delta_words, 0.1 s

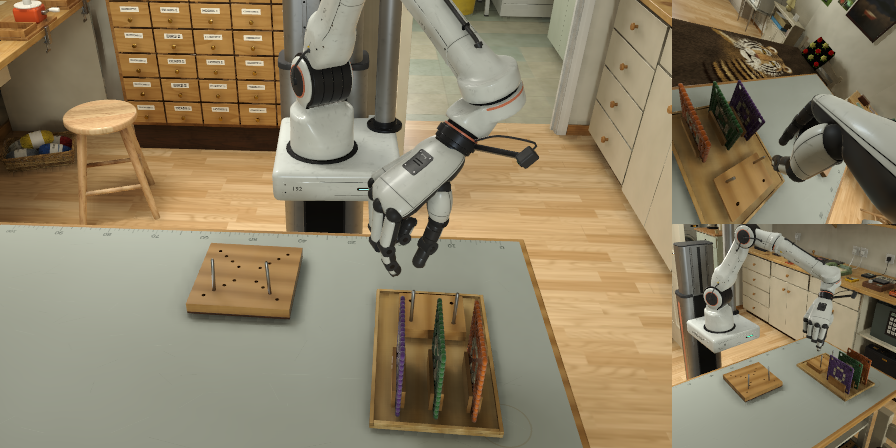R 115 627 821, -1 100 0, -90 -1 -44, 10, tips 21 44 176, 22 89 178, 9 62 105, -14 57 94, -30 55 85. Base. Camera 772, 0 56 83, 100 -1 0

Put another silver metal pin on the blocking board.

R right 14 down 23 near 4 tipaway 0 open 1t500500500i499500500m500500500r500500499l500500500 B500500500
